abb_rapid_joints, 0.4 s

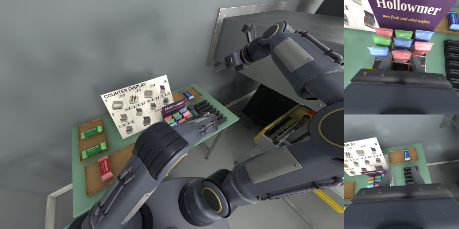R joints -12 -1 -30 78 8 60 -39, 496 -401 1266, 69 16 -71, 20 -98 -2, 52. L joints -72 67 -15 74 -47 62 106, 440 -204 976, 66 25 -70, 33 -94 -3, 52. Torso joints 522. Base. Camera 47 -24 1534, 64 -18 -75, -27 -96 0
T_ROB_R: MoveAbsJ [-12.1,-1.5,-30.2,78.0,7.5,59.7,-38.8], vmax, fine, tool0;
T_ROB_R: g_MoveTo 51.9;
T_ROB_L: MoveAbsJ [-71.9,66.9,-15.2,74.3,-46.6,61.7,106.3], vmax, fine, tool0;
T_ROB_L: g_MoveTo 52.2;
Set_torso [522.3];
Set_base [0.0,0.0,0.0];

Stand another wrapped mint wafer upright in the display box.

T_ROB_R: MoveAbsJ [-8.8,-3.7,-33.9,77.0,11.5,63.7,-46.1], vmax, fine, tool0;
T_ROB_L: MoveAbsJ [-72.1,63.3,-14.9,72.3,-45.5,65.5,102.1], vmax, fine, tool0;
Set_base [0.0,-0.1,0.0];
